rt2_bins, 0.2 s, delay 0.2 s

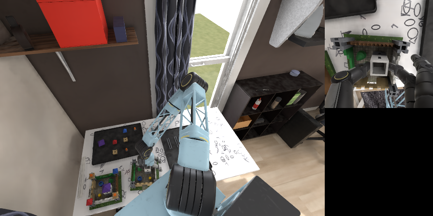R 419 -32 89, -1 0 -100, -55 -83 0, 40, tips 0 -32 175, 30 95 176, 0 31 178, -30 96 175. Base. Camera 3 153 1168, 55 -43 -72, -62 -79 0

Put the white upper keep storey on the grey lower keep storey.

0 128 128 128 128 128 128 179 128 127 128 128 128 128 128 131 128 128 128 128 128 128 128
